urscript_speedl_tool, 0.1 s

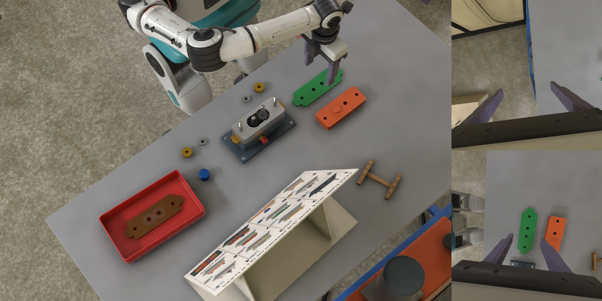R 166 1559 986, 0 100 0, 62 0 -79, 74. L 511 1503 1215, 0 100 0, -76 0 -65, 128. Base. Camera 2562, -5 90 43, 100 6 0

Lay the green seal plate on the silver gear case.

speedl(in_tool([0.004, -0.004, 0.134, 0.00, 0.00, 0.00]), a=5) # right
rq_move(108) # right
speedl(in_tool([0.000, 0.000, 0.000, 0.00, 0.00, 0.00]), a=5) # left
rq_move(0) # left
set_base([0.000, 0.000, 0.00])
